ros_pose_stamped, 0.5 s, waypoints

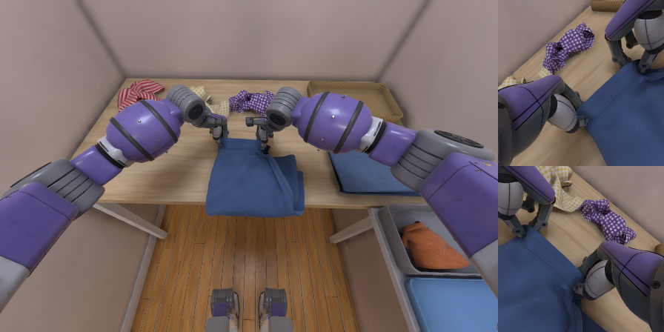R 549 -46 827, -21 4 -98, 97 13 -21, 2, tips 16 38 124, 23 55 125, 6 54 124, -10 43 56. L 563 98 828, -19 -3 -98, -93 32 17, 0, tips 16 -41 123, 25 -53 125, 5 -52 124, -10 -43 56. Base. Head 0 57. Camera 151 0 1313, 54 0 -84, 0 -100 0
right_pose: {position: {x: 0.5494, y: -0.0463, z: 0.8274}, orientation: {x: -0.656, y: -0.747, z: 0.055, w: 0.095}}
right_gripper: {position: 0.0015}
right_thumb: {thumb_x: 0.0157, thumb_y: 0.0378, thumb_z: 0.1235}
right_index: {index_x: 0.0235, index_y: 0.0546, index_z: 0.1247}
right_middle: {middle_x: 0.0061, middle_y: 0.0541, middle_z: 0.1244}
right_ring: {ring_x: -0.0100, ring_y: 0.0427, ring_z: 0.0561}
left_pose: {position: {x: 0.5626, y: 0.0977, z: 0.8278}, orientation: {x: 0.581, y: -0.808, z: -0.046, w: 0.086}}
left_gripper: {position: 0.0000}
left_thumb: {thumb_x: 0.0161, thumb_y: -0.0410, thumb_z: 0.1229}
left_index: {index_x: 0.0246, index_y: -0.0534, index_z: 0.1255}
left_middle: {middle_x: 0.0048, middle_y: -0.0524, middle_z: 0.1243}
left_ring: {ring_x: -0.0101, ring_y: -0.0433, ring_z: 0.0560}
base: {forward: 0.0000, left: 0.0000, turn_left: 0.000}
head: {pan: -0.001, tilt: 0.999}

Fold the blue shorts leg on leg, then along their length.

right_pose: {position: {x: 0.5398, y: -0.0479, z: 0.8792}, orientation: {x: -0.648, y: -0.758, z: 0.026, w: 0.070}}
right_gripper: {position: 0.0000}
right_thumb: {thumb_x: 0.0178, thumb_y: 0.0585, thumb_z: 0.1147}
right_index: {index_x: 0.0213, index_y: 0.0444, index_z: 0.1206}
right_middle: {middle_x: 0.0055, middle_y: 0.0450, middle_z: 0.1199}
right_ring: {ring_x: -0.0100, ring_y: 0.0422, ring_z: 0.0563}
left_pose: {position: {x: 0.5484, y: 0.0985, z: 0.8799}, orientation: {x: 0.592, y: -0.803, z: -0.021, w: 0.064}}
left_thumb: {thumb_x: 0.0178, thumb_y: -0.0598, thumb_z: 0.1148}
left_index: {index_x: 0.0212, index_y: -0.0418, index_z: 0.1206}
left_middle: {middle_x: 0.0049, middle_y: -0.0443, middle_z: 0.1202}
left_ring: {ring_x: -0.0101, ring_y: -0.0434, ring_z: 0.0560}
